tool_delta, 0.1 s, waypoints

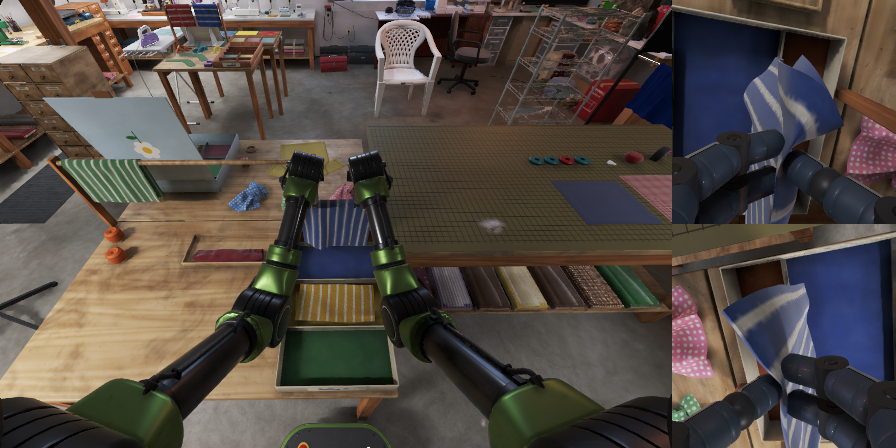R 79 593 630, 1 98 18, -7 18 -98, 0, tips 0 -10 143, 12 7 145, -12 7 145. L -78 593 631, -1 98 18, -7 -18 98, 0, tips 0 8 144, 12 -8 146, -12 -8 145. Base. Head 0 48. Camera 881, 0 74 67, 100 0 0

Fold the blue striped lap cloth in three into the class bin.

R500510527506500500501t500501500i500498499m500498499 L500489528494500501500t500498499i500501499m500501499 B500501500 E499500
